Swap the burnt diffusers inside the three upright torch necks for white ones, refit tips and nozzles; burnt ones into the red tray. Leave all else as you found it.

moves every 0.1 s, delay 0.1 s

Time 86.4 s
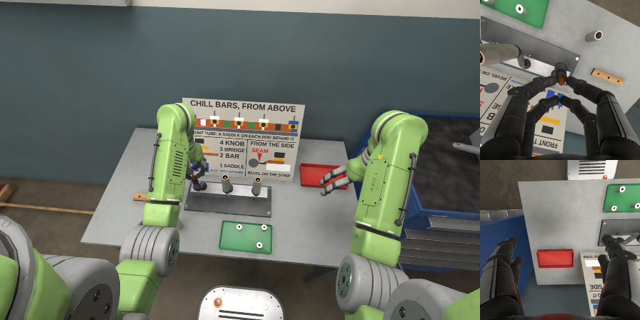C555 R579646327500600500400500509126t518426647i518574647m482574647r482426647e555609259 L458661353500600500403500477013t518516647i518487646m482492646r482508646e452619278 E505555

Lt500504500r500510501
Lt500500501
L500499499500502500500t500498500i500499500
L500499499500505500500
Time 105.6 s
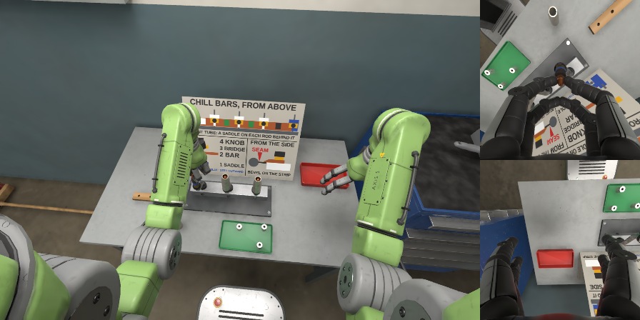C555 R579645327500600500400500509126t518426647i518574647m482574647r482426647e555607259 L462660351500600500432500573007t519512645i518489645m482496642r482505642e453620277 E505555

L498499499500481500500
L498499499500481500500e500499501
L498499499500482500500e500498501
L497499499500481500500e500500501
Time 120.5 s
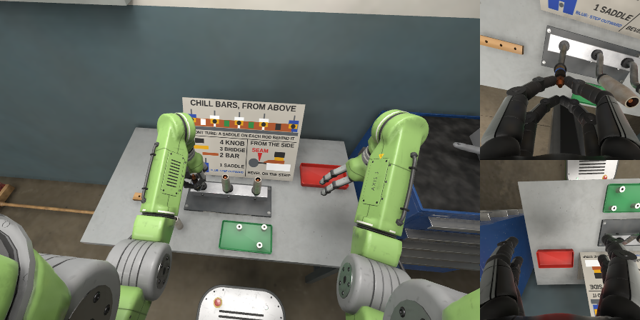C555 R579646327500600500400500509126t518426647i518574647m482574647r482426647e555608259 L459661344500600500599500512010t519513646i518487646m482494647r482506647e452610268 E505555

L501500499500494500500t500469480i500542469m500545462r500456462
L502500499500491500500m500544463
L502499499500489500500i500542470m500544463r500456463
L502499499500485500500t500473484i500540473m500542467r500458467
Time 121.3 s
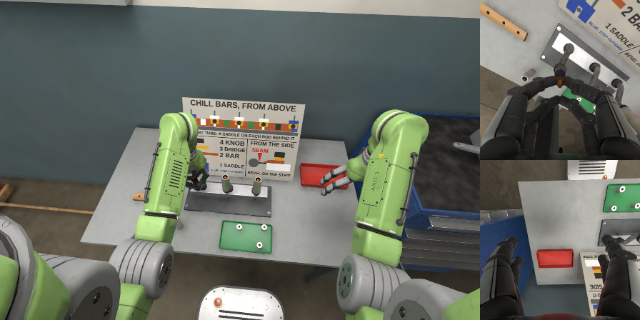C555 R579646327500600500400500509126t518426647i518574647m482574647r482426647e555608259 L461661344500600500588500547007t519511645i518488645m482495646r482505646e452613269 E505555

L503499501500482500500t500478488i500533480m500536475r500464475
L503499501500482500500t500475486i500537476m500540470r500460470
L503499502500481499500t500472483i500541472m500543465r500457465
L503499502500481499500t500471482i500542470m500544463r500456463
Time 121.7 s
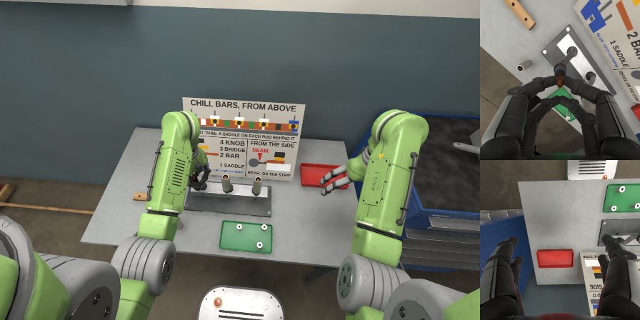C555 R580646327500600500400500509126t518426647i518574647m482574647r482426647e555608259 L462661345500600499571501570007t519511645i518488645m482495646r482505646e453614271 E505555

L502499502500481500500i500542469
L502499501501482500500
L502499501501482500500
L502499502500481500500
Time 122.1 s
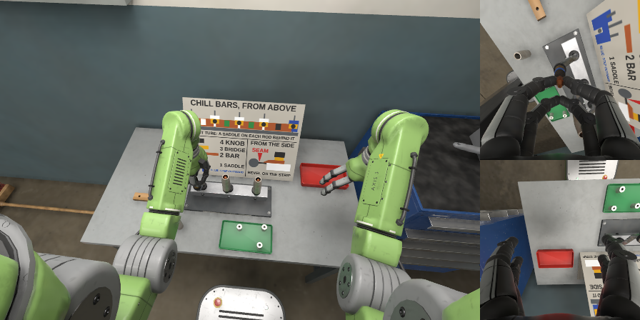C555 R580646327500600500400500509126t518426647i518574647m482574647r482426647e555608259 L463661346500600500548500587007t519511645i518488645m482496646r482504646e453616272 E505555

L502499501500481500500
L502499501500481500500
L502499502500481500500
L502499502500482500500
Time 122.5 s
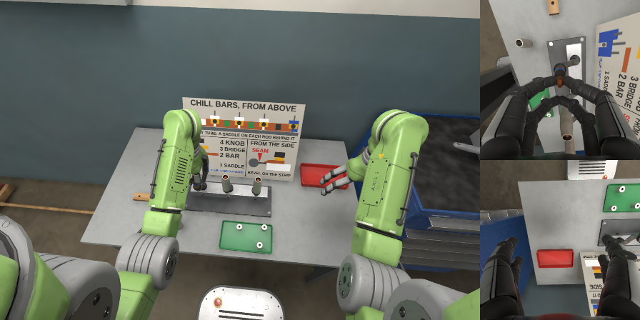C555 R580646327500600500400500509126t518426647i518574647m482574647r482426647e555608259 L463661347500600500521500598007t519511645i518488645m482496646r482504646e453617273 E505555

L501499502500482500500
L501499502500481500500
L501499502500481500500
L501499502500481500500
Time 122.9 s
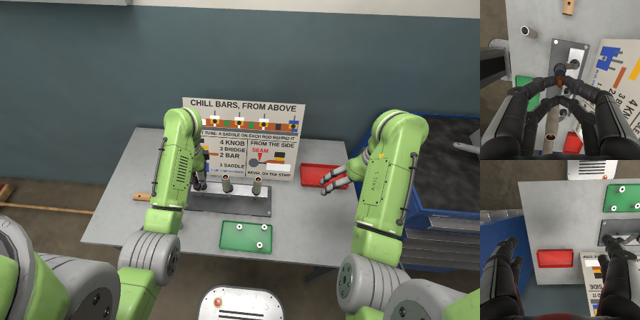C555 R580646327500600500400500509126t518426647i518574647m482574647r482426647e555608259 L464661349500600500493500600007t519511645i518488645m482496646r482504646e453618275 E505555

L501499502500481500500
L500499502500481500500
L500498502501481500500
L500498501501482500500
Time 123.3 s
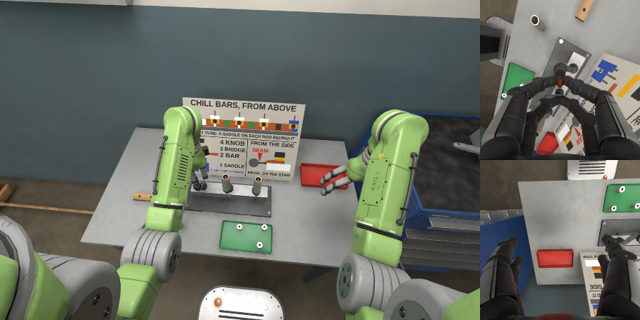C555 R580646327500600500400500509126t518426647i518574647m482574647r482426647e555608259 L463661350500600500464500593007t519511645i518488645m482496646r482504646e454620276 E505555

L500498502500482500500
L500499502500481500500
L500499502500481500500
L500499502500481500500
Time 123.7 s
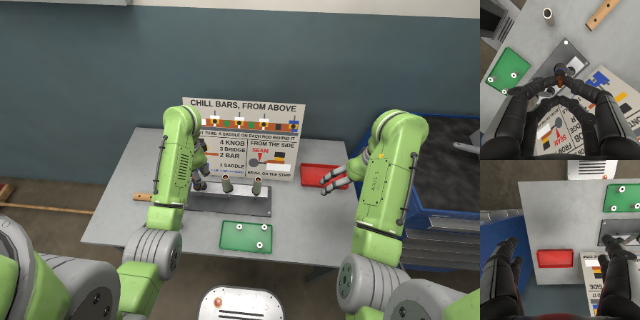C555 R580646327500600500400500509126t518426647i518574647m482574647r482426647e555608259 L463661351500600500440500580007t519511645i518488645m482496646r482504646e454621277 E505555

L499499502500481500500e500497502
L499499501500481500500
L499499501500481500500
L499499501500481500500
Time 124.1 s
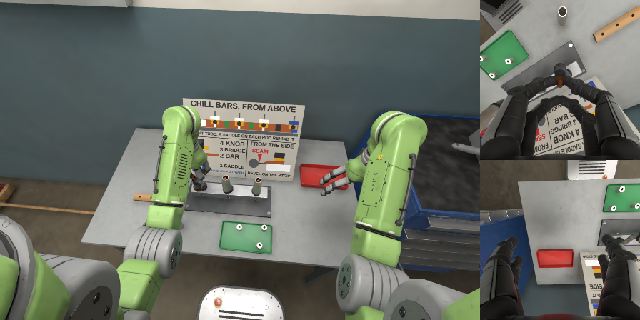C555 R580647327500600500400500509126t518426647i518574647m482574647r482426647e555608259 L462662352500600500419500559007t519511645i518488645m482496646r482504646e453622278 E505555

L499499501500481500500
L498498500501481500500t499471482i501542470e499498500
L498498500501481500500i501542470
L498499500500481500500i501542470
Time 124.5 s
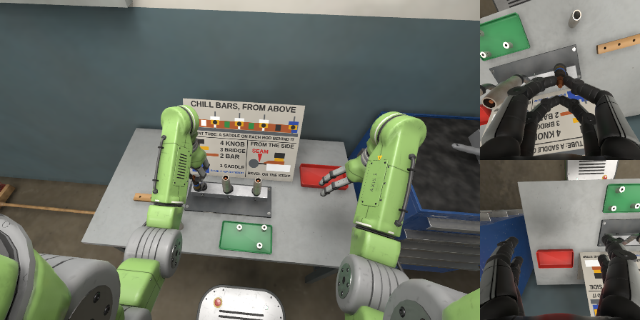C555 R580647327500600500400500509126t518426647i518574647m482574647r482426647e555609259 L461663352500600500406500533007t519511645i518488645m482496646r482504646e453623279 E505555

L498498500500481500500i501542470
L498498500500481500500i501542470
L498498500500482500500i501541470
L498498500500481500500i501542470
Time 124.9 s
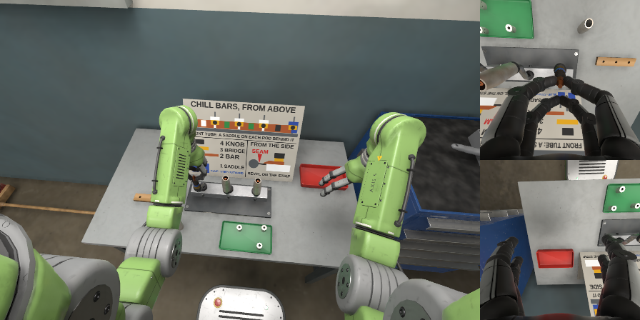C555 R580647327500600500400500509126t518426647i518574647m482574647r482426647e555609259 L459663353500600500400500505007t519511645i518489645m482496646r482504646e453624279 E505555

L498498500500481500500i501541470
L498498500500481500500i501542470
L498498500500481500500i501541470
L498498499501481500500i501541470
